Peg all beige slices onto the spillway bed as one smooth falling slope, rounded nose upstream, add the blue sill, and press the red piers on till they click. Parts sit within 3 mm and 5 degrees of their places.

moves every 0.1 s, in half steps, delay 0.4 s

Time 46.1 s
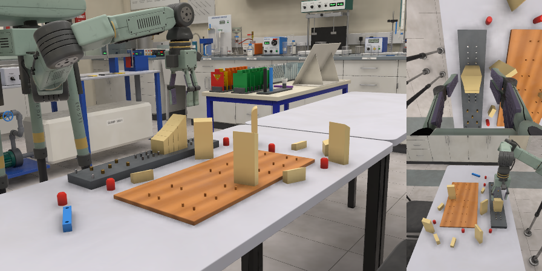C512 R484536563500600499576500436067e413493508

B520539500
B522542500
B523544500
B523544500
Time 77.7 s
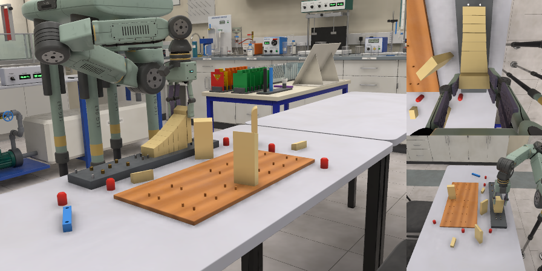C512 R482544564500600501424499565053e393491551

R500510500
R500512500
R500508500
R500500500
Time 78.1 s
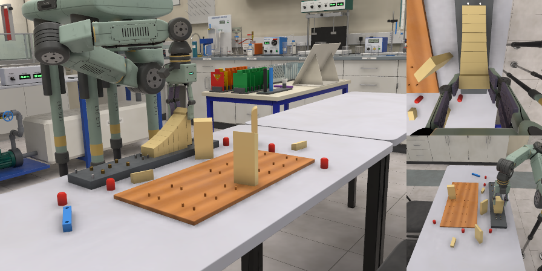C512 R482546564500600501424499564053e393492551

hold
hold
hold
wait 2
R500500500500500500515
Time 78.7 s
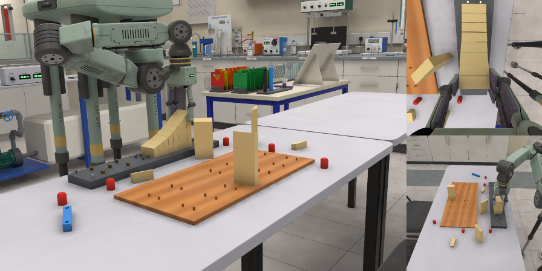C512 R482547564500600501424499564053e393492550

R500500500500502500513
hold
hold
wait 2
R500488500
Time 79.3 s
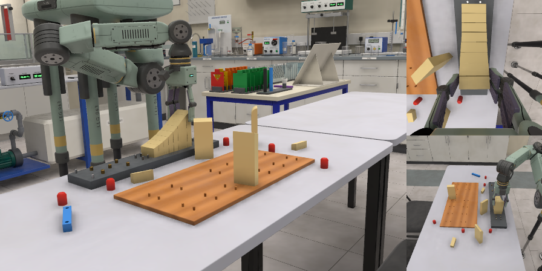C512 R482547564500600501424499565060e393492550

R500474500
R500456500
R502448499500498500506
R508454491500492500500
R517468479500480500500
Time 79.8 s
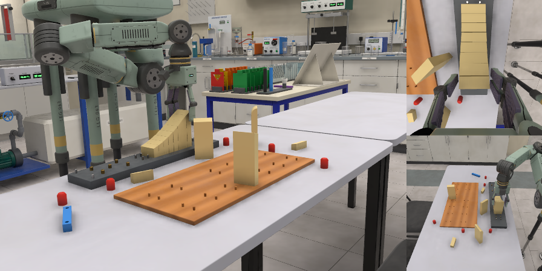C512 R482547564500600501424499565066e393492551

R533482464500462500497
R543490451500444500500
R550500444498432501500e558538445
R552506442499428498500e555528457
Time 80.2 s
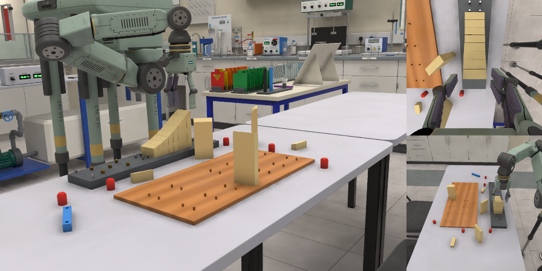C512 R483537563500600501423499563072e394488552

R546516452499442498500e538504478
R533522462497458500500e526504485
R518526478497476500500e514512489
R508526491499490498500
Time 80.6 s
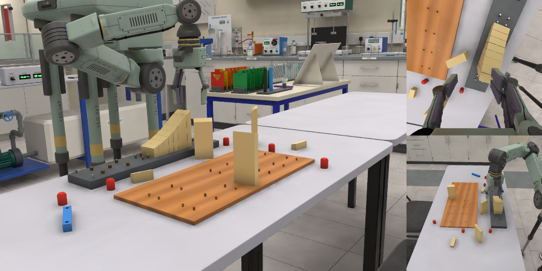C512 R491534554499600501405499531069e404493543

R502514499
hold
hold
hold
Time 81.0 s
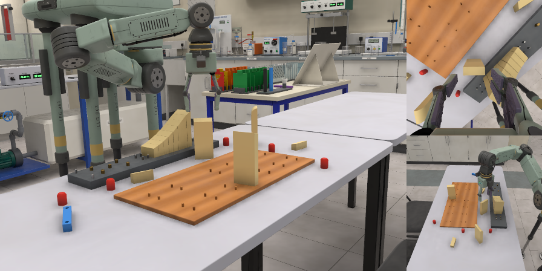C512 R498538546499600501400499500069e410495538

hold
R500508500
R498516501
R498530501
R500540500
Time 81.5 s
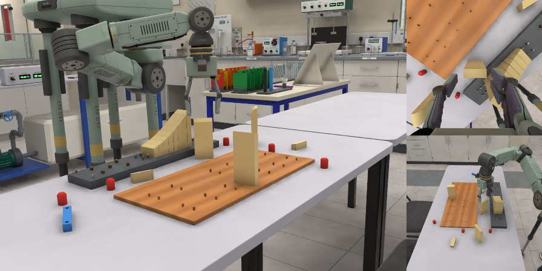C512 R498540546500600500400500498069e410496538

R499538498
R499526498500500500471
R500514500
R501508502
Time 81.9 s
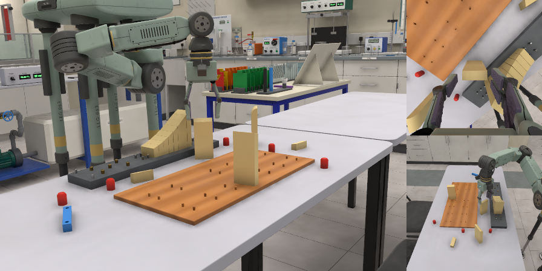C512 R498545546500600500400500498069e409497538

hold
hold
hold
hold
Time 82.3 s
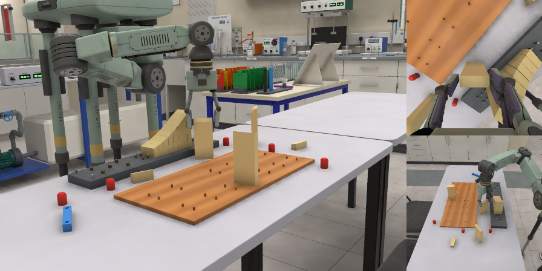C512 R498550546500600500400500498060e409500537

hold
R502486499
R505470496500502500500
R513446485500510500500
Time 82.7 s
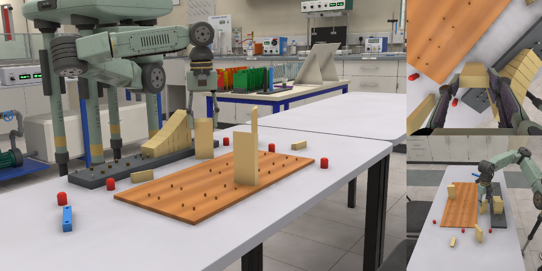C512 R498550546500600500400500498053e409500537

R526424475500518500500
R535400480500530500500
R538392496500538500500e544430511
R523406530497540500500e530434520
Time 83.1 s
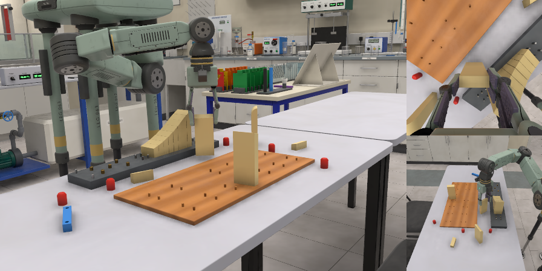C512 R498547545500600500400500499053e409499537

R506430564497540500500e515456516
R479468594500542500500e494482512
R459500610502546499500e480508503
R441528604503542500500e461516508
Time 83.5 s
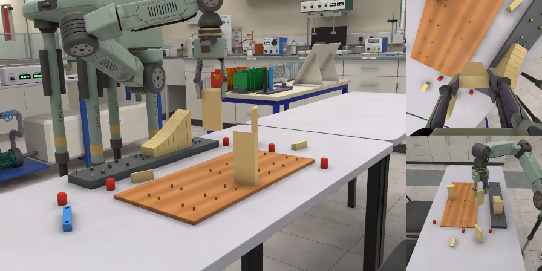C512 R505528542500600501402500519053e417487539

R435542583503534500500e448512518
R441544558503524500500e447512520
R454542533503514500500e453514518
R467548503503506500500e456514519
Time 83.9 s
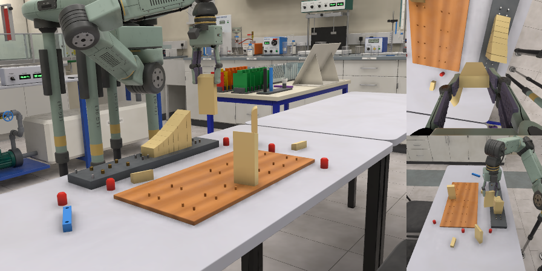C512 R501520563501600499414501552053e416481542

R474556482501502502500e461524512
R481548479
R486536485
R492516493
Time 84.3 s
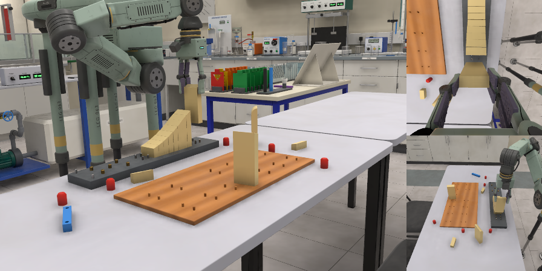C512 R490529573500600500423501564053e406484546

R498504497
hold
hold
hold
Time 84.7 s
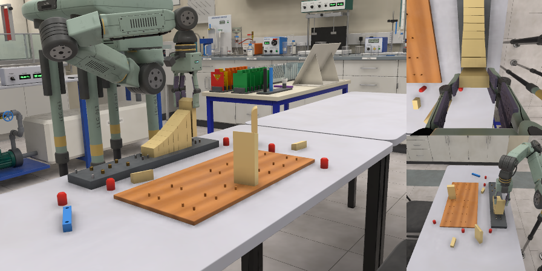C512 R486538570500600500423500564053e400489547

R499502498
R498504497
R496506495502502499500
R498508497
R500508500
R502508499
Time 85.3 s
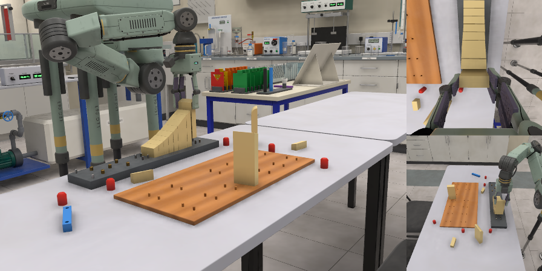C512 R486539569500600500423500564053e399489547

R502508499
R502510499
R500510500
R500500500
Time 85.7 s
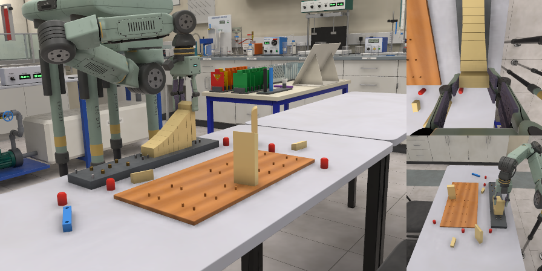C512 R486541569501600501424500565053e398490548

hold
hold
hold
hold
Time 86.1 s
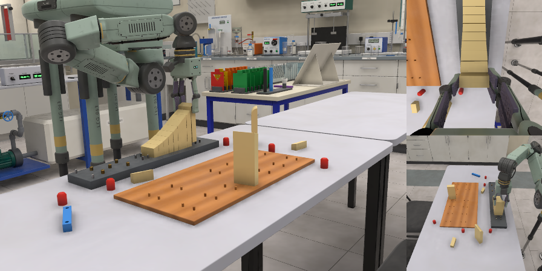C512 R486542568500600500424500565053e398491547

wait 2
R500498500
R500494500
hold
R499498498
R499502498
R499508498500498500500
R500510500
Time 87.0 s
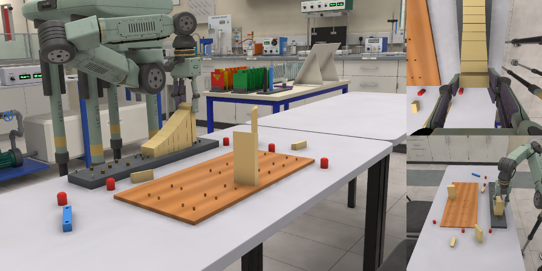C512 R486542568500600501424500565053e398491547

R500512500
R500512500
R500510500
R500508500
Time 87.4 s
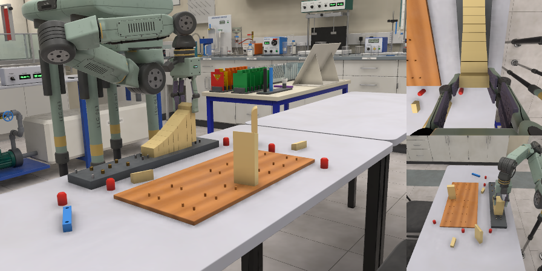C512 R486542568500600501424500565053e398491547

hold
hold
R500502500500500500515
R500500500500500500513
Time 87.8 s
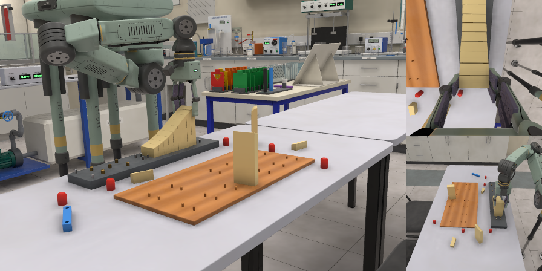C512 R485544568500600501424500564053e398492547

hold
R500498500
hold
hold
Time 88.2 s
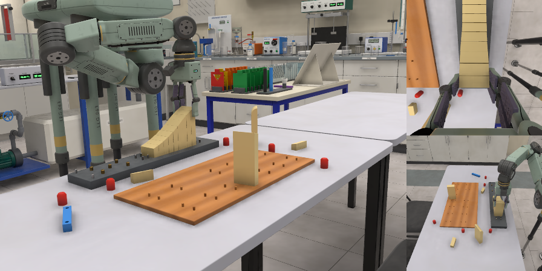C512 R486545568500600500424500564055e398492547

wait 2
R500490500
R500476500
R500458500
R500448500
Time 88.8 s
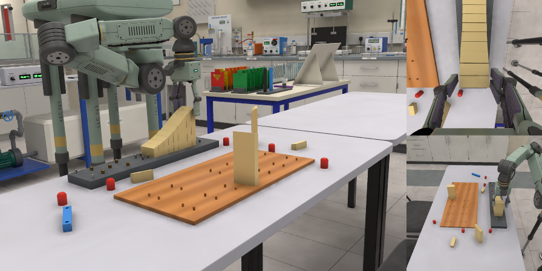C512 R486544568500600500424500564066e398492547

R500456500
R500468500
R500484500
hold
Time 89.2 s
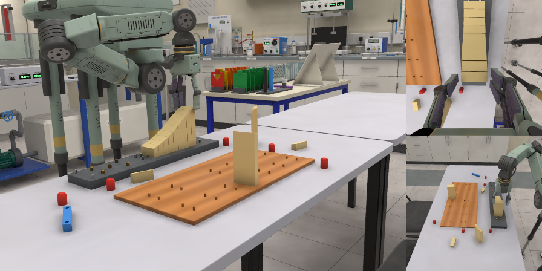C512 R485538568500600500423500564067e398490548

hold
hold
B500494500
B499485500
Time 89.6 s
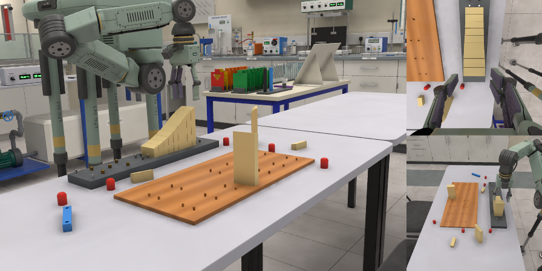C512 R486532568500600500424500564066e398487549

B498475500
B497469500
B497468500
B497473500
B498481500
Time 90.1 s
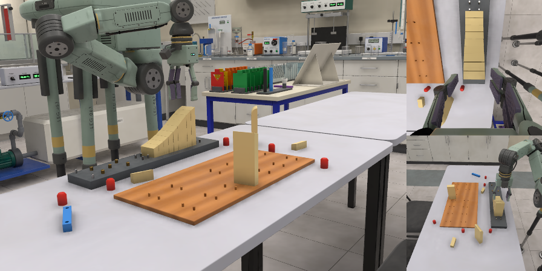C512 R483532565500600500424500564066e397487547

B499491500
hold
hold
hold
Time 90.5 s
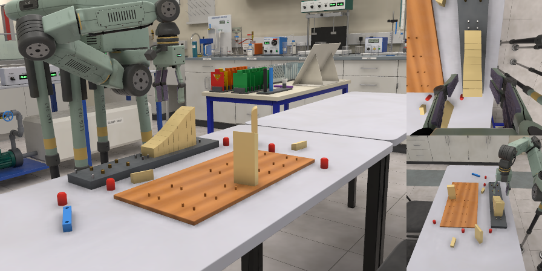C512 R475532557500600501424500564067e388487538

hold
hold
hold
R502490496500500500505
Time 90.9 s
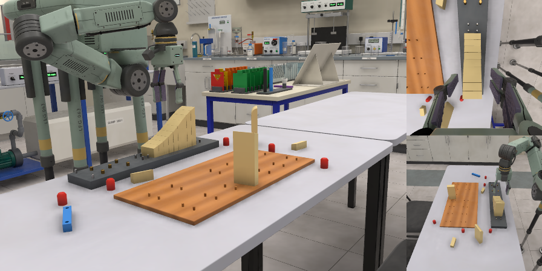C512 R473532556500600500424500564067e386487537

R507480487
R523472467500498500500
R537472446
R550474424500498500500
R560478408500496500500e555496470
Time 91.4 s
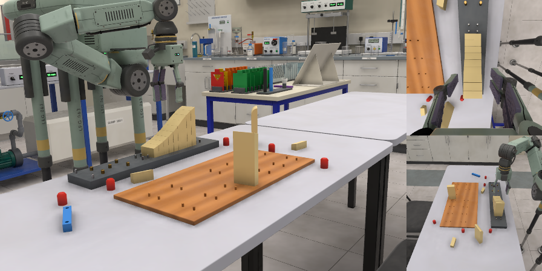C512 R473532555500600500424500564067e386487537

R564484400498494501500e563500467
R567490397497494500503e567502469
R567494397497496500500e568502470
R567496397497496500500e569506472
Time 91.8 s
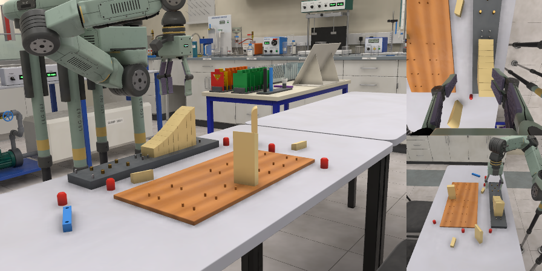C512 R482525542500600501422499563072e392484534

R567502397496494498495
R569506396496494498500
R567510397497494500500
R567514397497494500500
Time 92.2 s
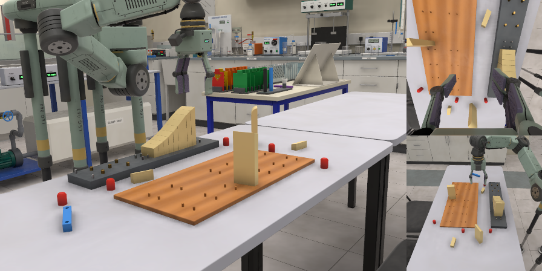C512 R494523523499600502420499560074e407485527

R567522397
R562530404496496498500
R550542424
R536548445
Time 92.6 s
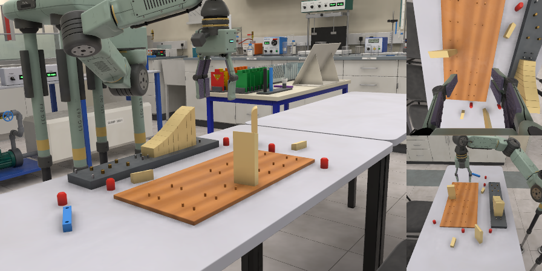C512 R509524499499600501417498556069e423487521

R520544470
R507532489499498498500
R500518500
hold
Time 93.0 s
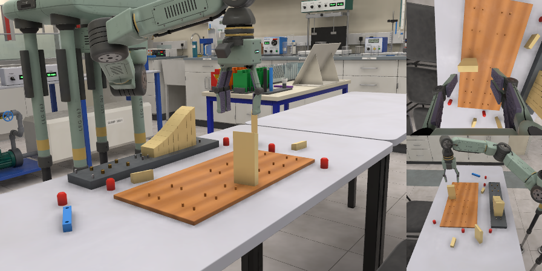C512 R520531482499600501416499554069e440491519

hold
hold
hold
R502504499
